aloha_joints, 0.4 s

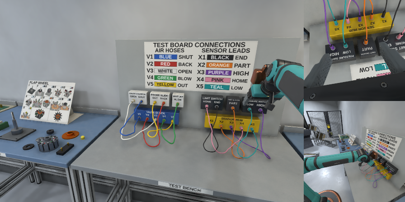R joints 12 -10 98 11 49 -17, 689 -102 285, 69 0 -72, -1 100 0, 88. Base. Camera -131 249 563, 94 14 -33, 14 -99 -1
[0.213, -0.183, 1.717, 0.200, 0.861, -0.291, 0.80, 0.000, 0.000, 0.000]

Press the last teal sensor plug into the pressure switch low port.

[0.208, -0.218, 1.740, 0.230, 0.882, -0.336, 0.80, 0.000, 0.000, 0.000]
